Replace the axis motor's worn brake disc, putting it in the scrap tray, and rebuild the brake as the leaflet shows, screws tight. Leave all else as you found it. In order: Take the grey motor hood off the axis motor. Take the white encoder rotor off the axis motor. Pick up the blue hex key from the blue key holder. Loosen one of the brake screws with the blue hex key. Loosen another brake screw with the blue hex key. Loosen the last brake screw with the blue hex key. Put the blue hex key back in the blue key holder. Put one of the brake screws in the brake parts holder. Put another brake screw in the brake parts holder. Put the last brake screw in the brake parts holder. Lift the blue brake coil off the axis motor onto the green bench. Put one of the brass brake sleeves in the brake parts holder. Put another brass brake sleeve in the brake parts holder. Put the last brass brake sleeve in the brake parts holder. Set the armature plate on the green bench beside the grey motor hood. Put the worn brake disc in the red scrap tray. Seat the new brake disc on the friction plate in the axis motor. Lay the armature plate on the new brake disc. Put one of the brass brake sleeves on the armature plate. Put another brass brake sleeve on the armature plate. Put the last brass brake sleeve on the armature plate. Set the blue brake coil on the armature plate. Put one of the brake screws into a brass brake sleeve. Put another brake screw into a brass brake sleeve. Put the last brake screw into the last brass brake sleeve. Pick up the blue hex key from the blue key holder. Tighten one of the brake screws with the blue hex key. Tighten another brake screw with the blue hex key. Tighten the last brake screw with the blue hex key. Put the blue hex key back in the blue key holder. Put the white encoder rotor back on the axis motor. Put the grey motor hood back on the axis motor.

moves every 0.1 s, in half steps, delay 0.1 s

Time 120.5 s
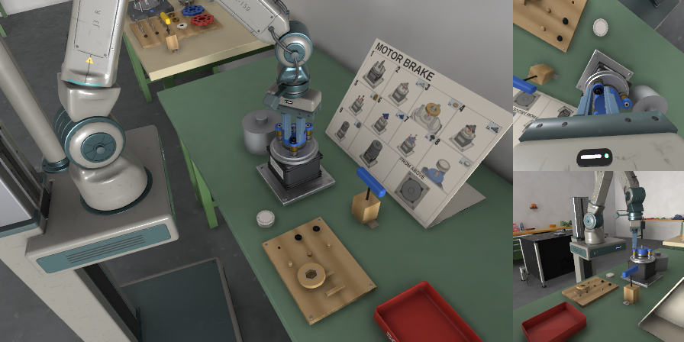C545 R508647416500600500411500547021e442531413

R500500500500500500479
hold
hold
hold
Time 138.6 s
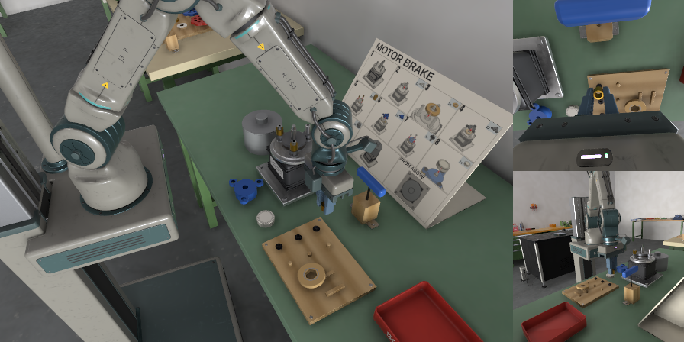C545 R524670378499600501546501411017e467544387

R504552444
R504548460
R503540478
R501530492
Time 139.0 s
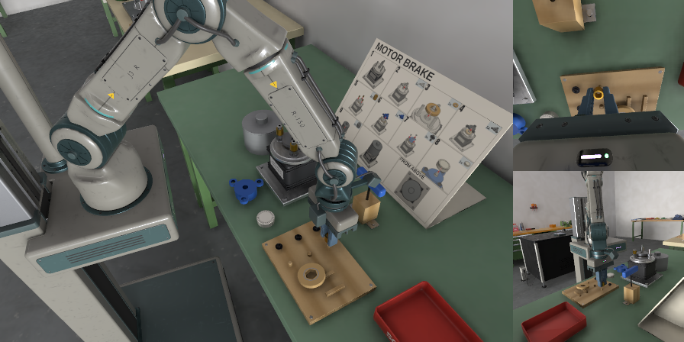C545 R525681367500600500546501411017e474552378

R498520500
hold
hold
hold
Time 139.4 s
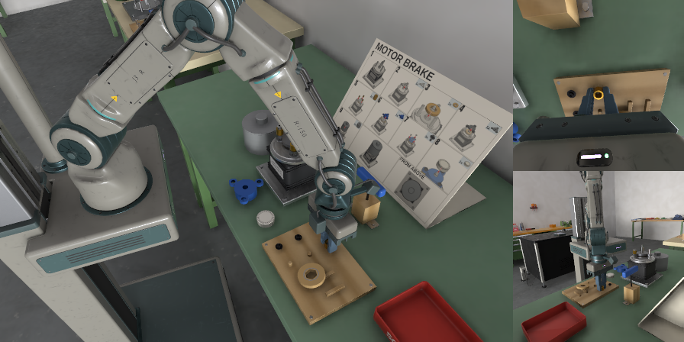C545 R525684367500600500546500411017e476555377

R500500500500500500511
hold
hold
hold
R500490500
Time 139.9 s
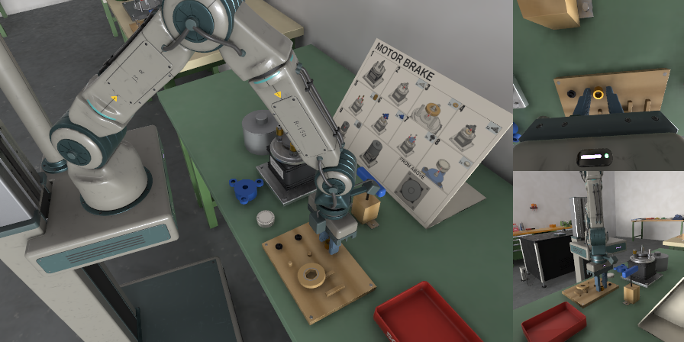C545 R525684367500600500546500411028e476555377

R500474500
R496456512
R489440533
R480432554
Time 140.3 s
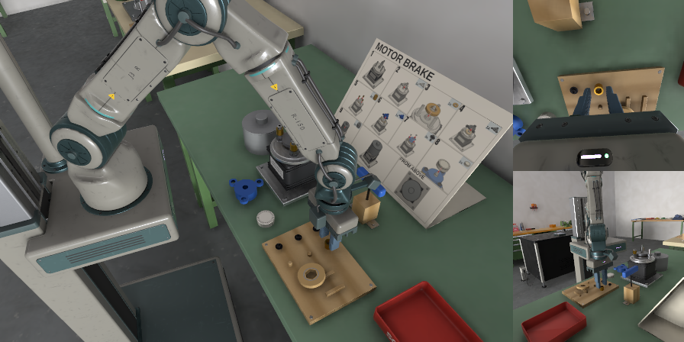C545 R525679368500600500546500411028e473551378

R475430569
R473432575
R472432577
R472432577
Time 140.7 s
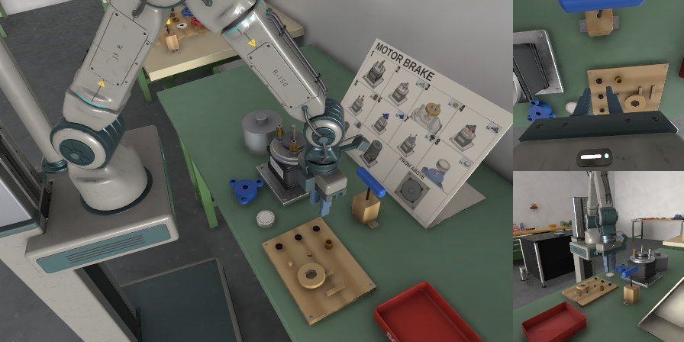C545 R520664382500600500546500411028e462540387

R472432577
R472434579
R472434579
R469444582
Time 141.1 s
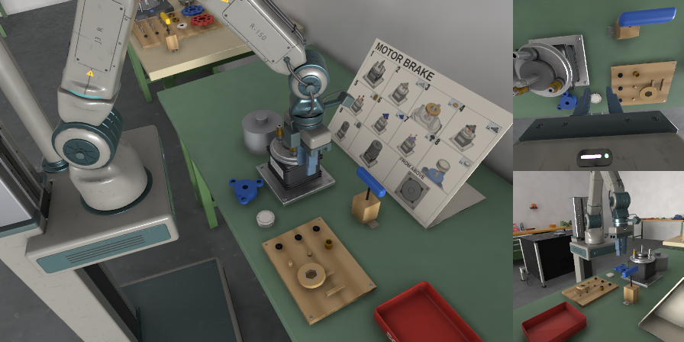C545 R513650398500600500545500411028e449532395

R468458590
R467470596
R465476596
R469496584
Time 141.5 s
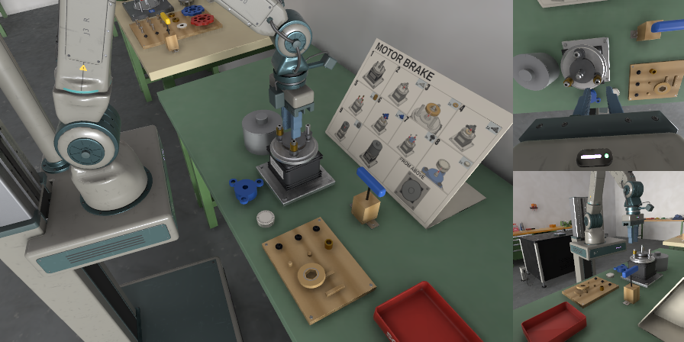C545 R506640418500600500545500411028e439528400

R476526563
R486550536
R494562515
R497556504
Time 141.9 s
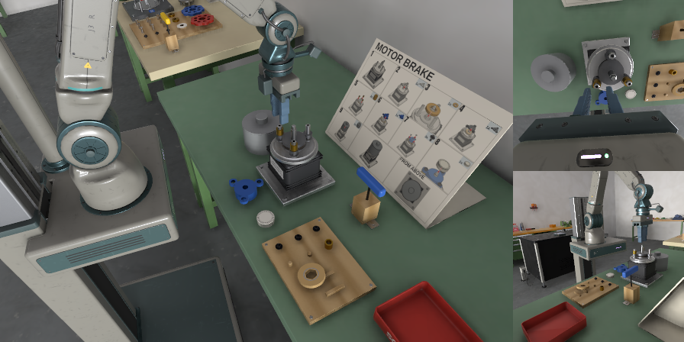C545 R501644432500600500545500411028e440529405

R500540500
R498522498
R498510498
hold
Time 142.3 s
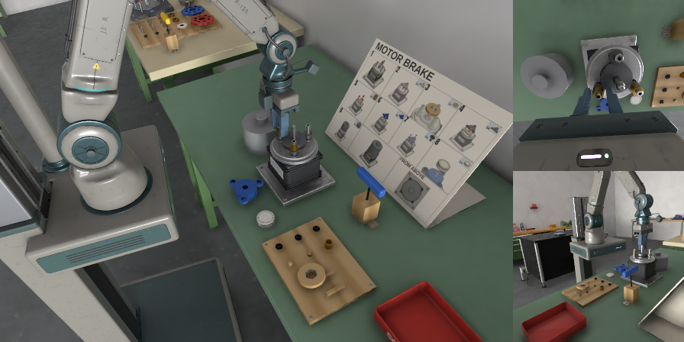C545 R500653432500600500546500411028e446532407

hold
hold
R500498500500500500472
hold
hold
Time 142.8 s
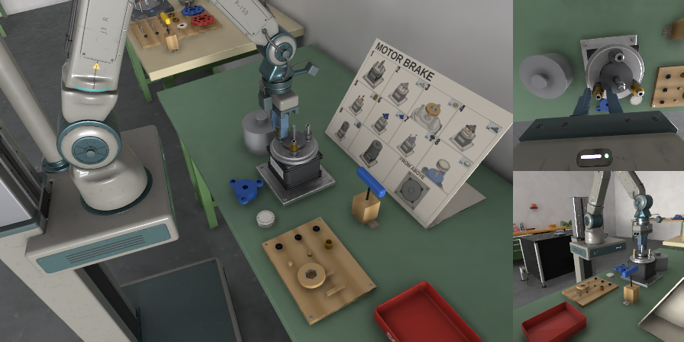C545 R500653432500600500546500411027e446532407

hold
R502484500
R502456500
R501438494500496500500
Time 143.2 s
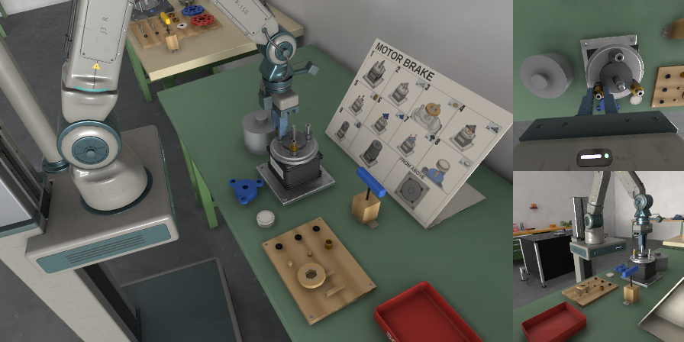C545 R501652432500600500546500411017e445531407

R505436482500490500500
R508456459500486500500
R513484429500484500500
R516506409500484500500
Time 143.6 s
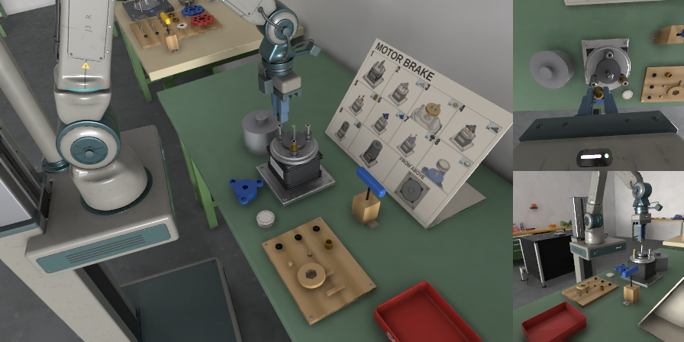C545 R501640428501600500551500414017e438527402

R519520404500486500500
R518532406498486500500
R515544411498484500500
R515552415500484500500
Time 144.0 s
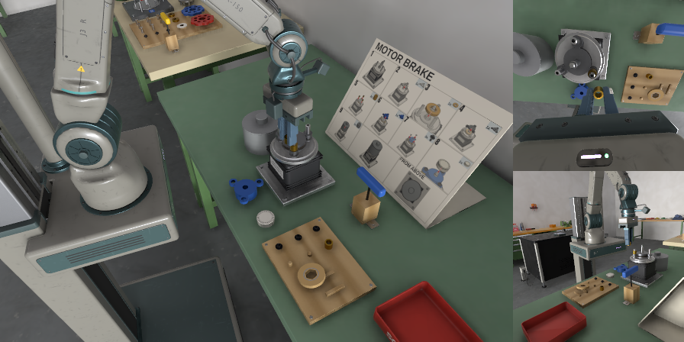C545 R505644408500600500561500421017e440528396

R515556415500486500500
R515558415498486500500
R516558418498484500500
R516556420500484498500
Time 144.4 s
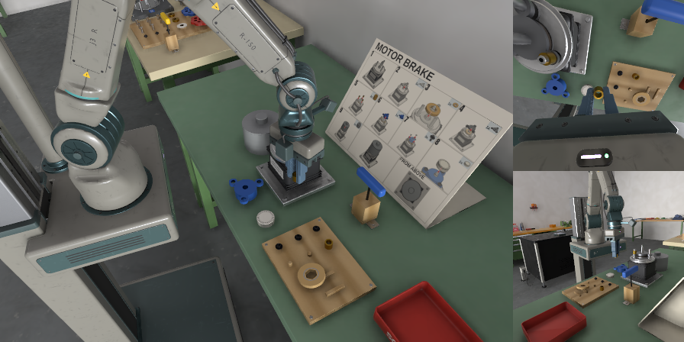C545 R509656389500600500570500428017e450533390

R514556417500486498500
R512556419500486500500
R514554423500484500500
R511552437500484500500
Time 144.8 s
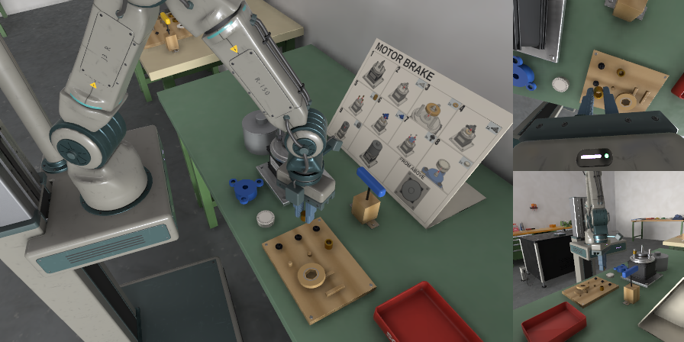C545 R512668371500600500577500437017e461540379

R508550459498486498500
R503546480498490498500
R501540494500494500500
R500530498500498500500
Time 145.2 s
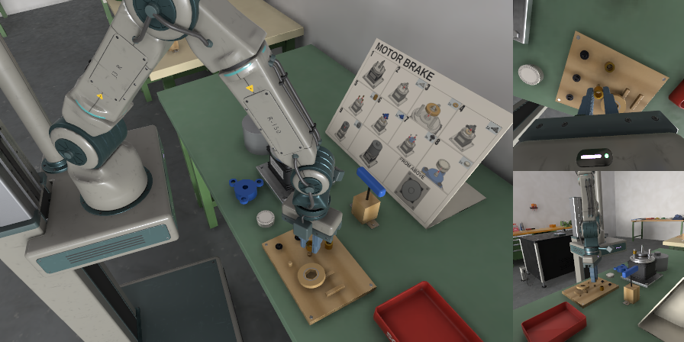C545 R514679362500600500584500445017e468547371

R500522500
R498512500
hold
hold
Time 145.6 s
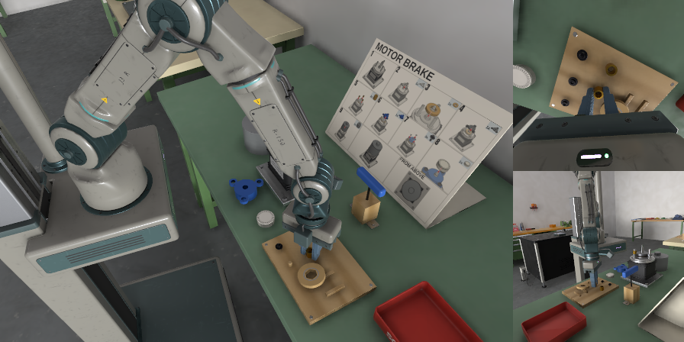C545 R514684361500600500584500446017e471551370

R500500500
hold
R500500500500500500511
hold
hold
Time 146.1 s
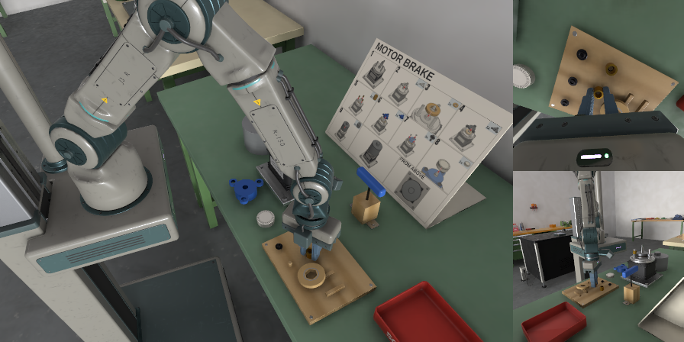C545 R514685361500600500584500446026e471551370

hold
R500488500
R500470500
R500450510500504500500
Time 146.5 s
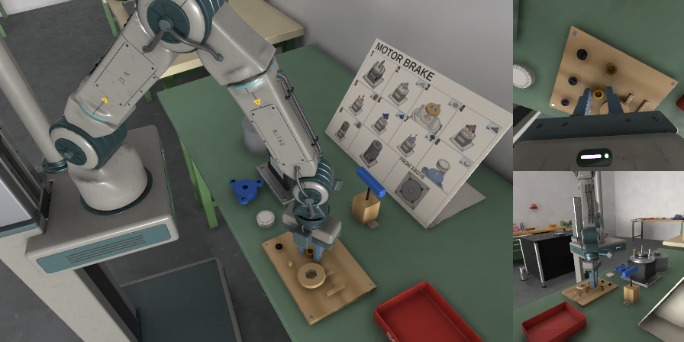C545 R514684361500600500584500446028e470550370

R498438528500512500500
R497432550500518500500
R493432572500520500500
R491434586500520502500
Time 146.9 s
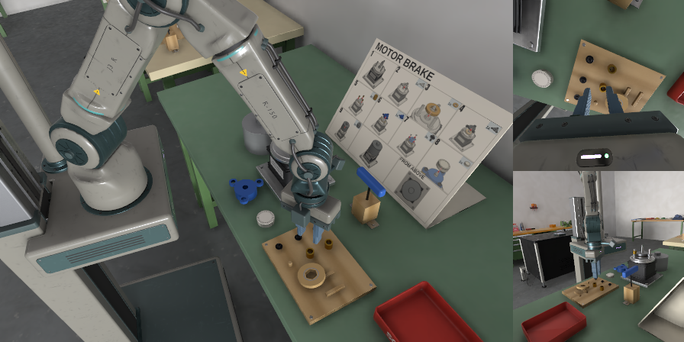C545 R514671367501600500580499439028e463542376

R493434588500520502500
R493434588500520500500
R491434588500520500500
R491434588500518500500
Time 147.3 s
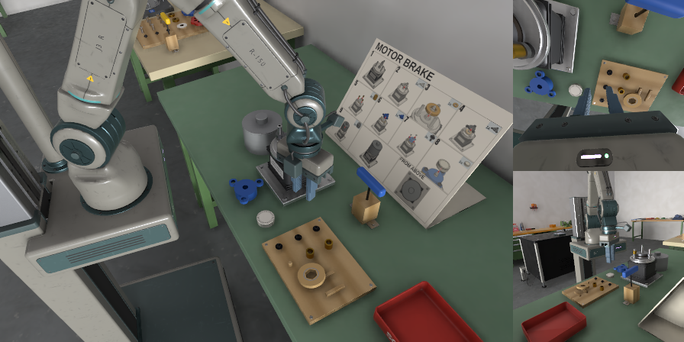C545 R512657386501600500569499428028e453534389

R493434588502518500500
R493440584502520502500
R494448580500520502500
R496476570500520500500
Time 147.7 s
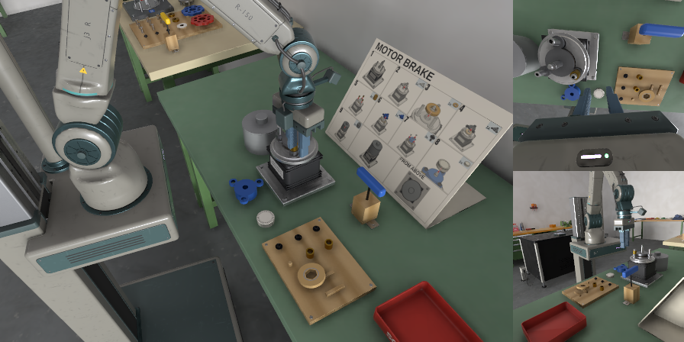C545 R509643405500600500558500419028e443529396

R495514550500520500500
R496546528502514500500
R500562512502506500500
R500558502
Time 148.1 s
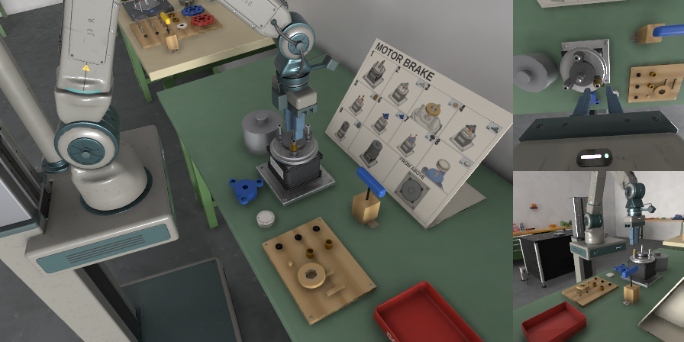C545 R508644416500600500546500411028e443529400

R500542500500500500500
R498522500
R498508500
hold
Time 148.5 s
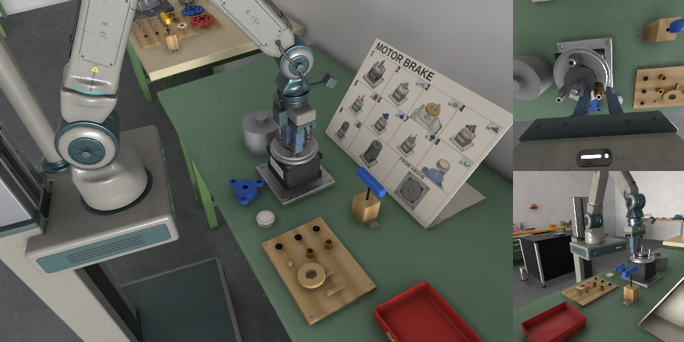C545 R508653417500600500546500411028e449532402

hold
R500500500500500500472
hold
hold
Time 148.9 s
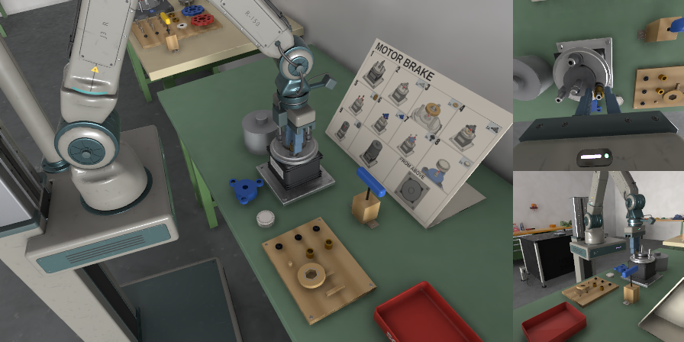C545 R508653416500600500546500411018e449533402

hold
R500494500
R502470500
R501446496
R499440482500508500500
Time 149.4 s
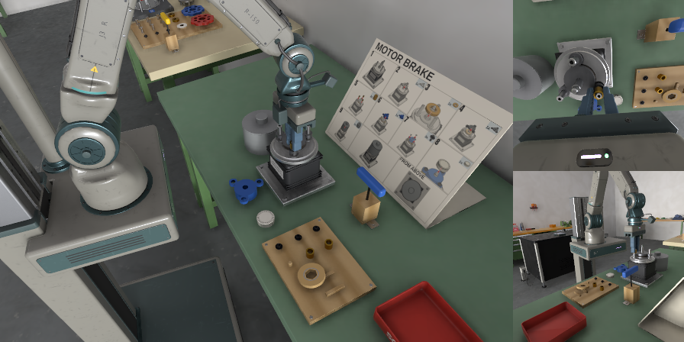C545 R508651417500600500546500411017e448532402

R497452465500514500500
R496488445500516500500
R494524430500518500500
R492546422500518500500
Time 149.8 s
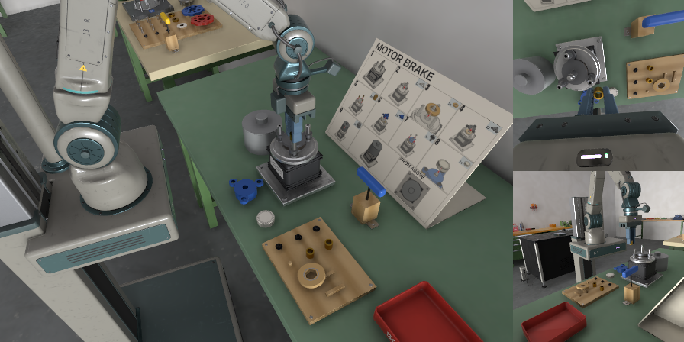C545 R508642409500600500538500408017e441528398

R492552418500518500500
R490552416500518500500
R491552414498516500500
R491552414498516500500
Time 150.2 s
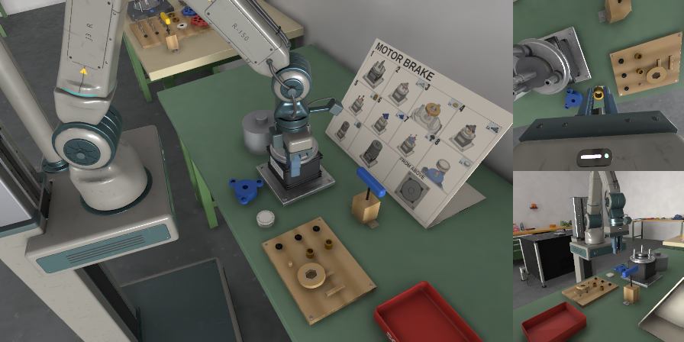C545 R506653392500600500525500403017e447531393

R491554414500518500500
R490554416500518500500
R490552416500516500500
R492550420500516500500
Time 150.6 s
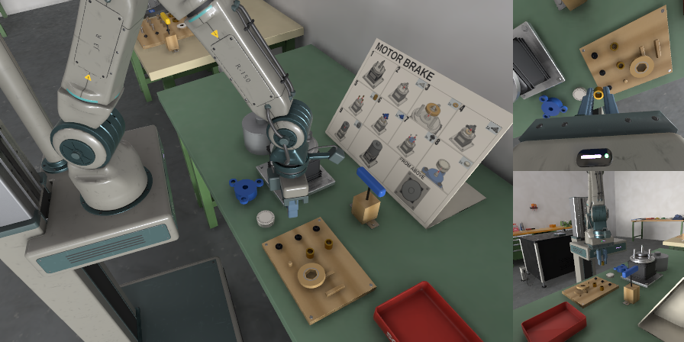C545 R505665373500600500512500401017e455535386

R493550426500518500500
R494550446498518500500
R497548469498516500500
R498544486
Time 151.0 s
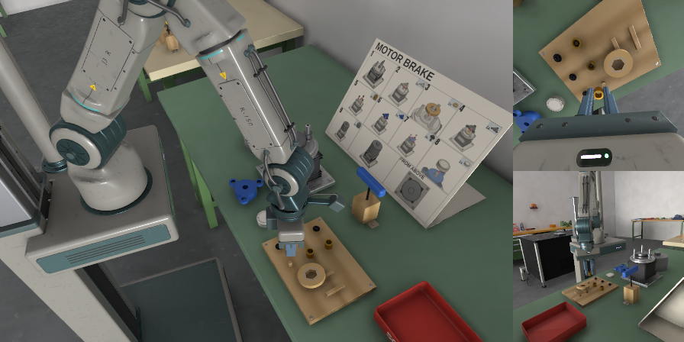C545 R503676358500600500500500400017e463542376

R499536496500504500500
R500526500
R500516502
R500508500
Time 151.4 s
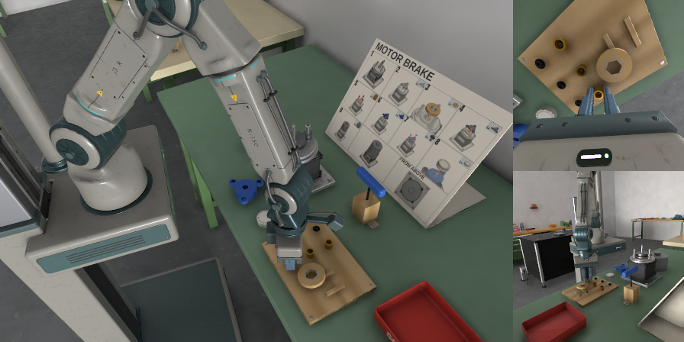C545 R503684356500600500495500400017e468547373

hold
hold
R500500500500500500511
hold
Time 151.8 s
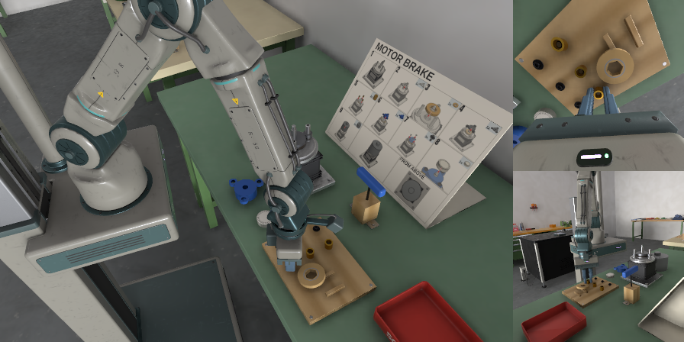C545 R503685356500600500495500400017e469548373

hold
hold
R500488500
R500468500
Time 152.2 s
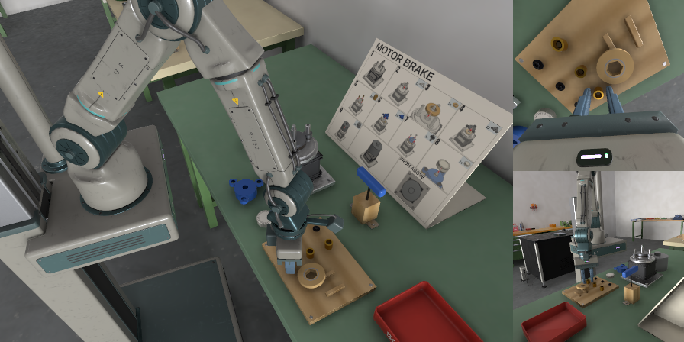C545 R503685356500600500495500400028e469548373

R502450514500496500500
R504438539500488500500
R507432560500484500540
R509432574500482500540
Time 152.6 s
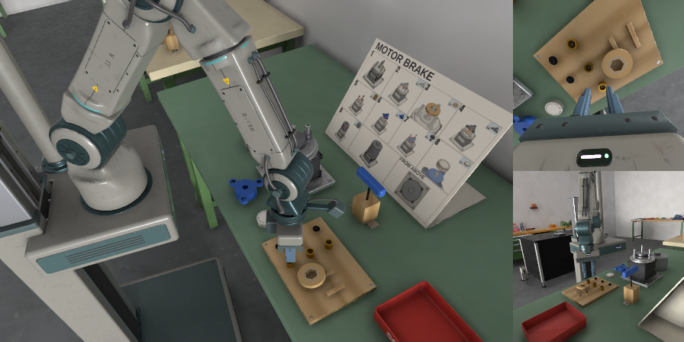C545 R503675360500600500499500400028e463542378

R510436582500482500529
R509438586500482500500
R509436586500484500500
R510436584500484500500
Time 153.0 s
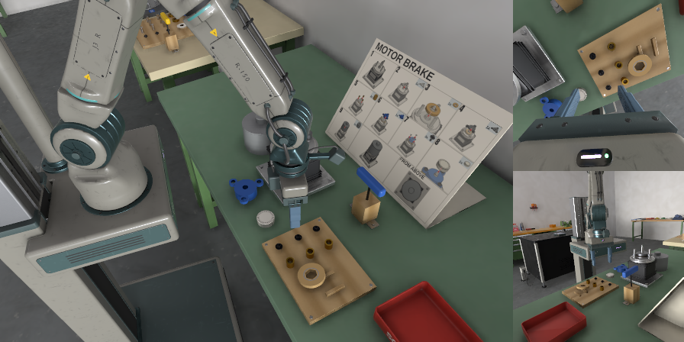C545 R505661377500600500512500401072e452534388

R510436584500482500500
R509438586502482502500
R511444591502482502500
R512456595500482500500
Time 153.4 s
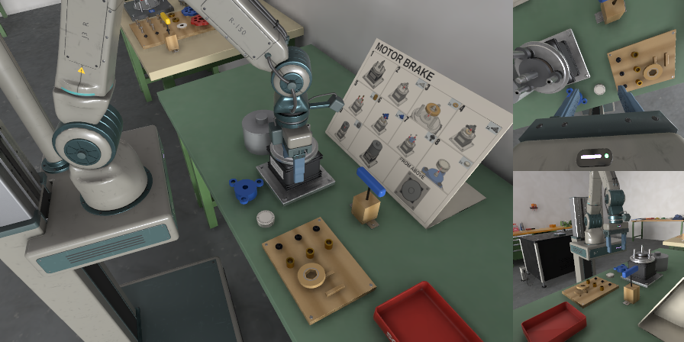C545 R507647396500600500525500403072e443529395

R511468599500484500500
R511476601502484500500
R509496590502482500500
R506524568500482500500
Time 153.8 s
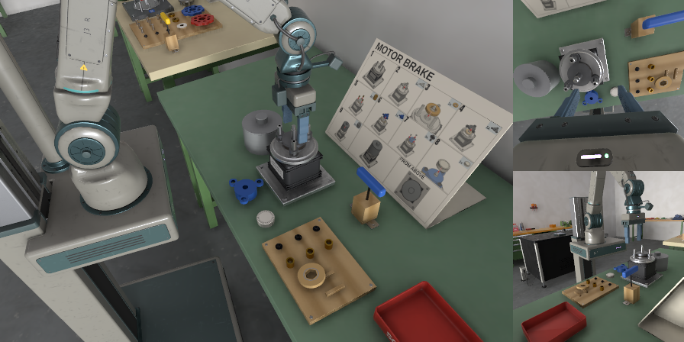C545 R509639417500600500537500407072e441528401

R504548541500488500500
R502558516
R500556502
R500546500
